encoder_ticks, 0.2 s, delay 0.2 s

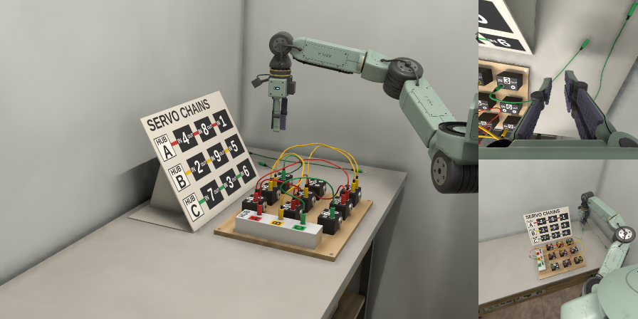R joints 58 118 -90 69 -64 100 5, 774 -198 164, -1 0 -100, 16 -99 0, 22. Torso joints 600. Base. Camera 175 1448 604, 38 -87 -30, -91 -41 3
2706,3386,1026,2837,1321,3186,2100,22,600,0,0,2048

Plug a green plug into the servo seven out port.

2678,3363,979,2777,1304,3162,2216,22,600,0,0,2048
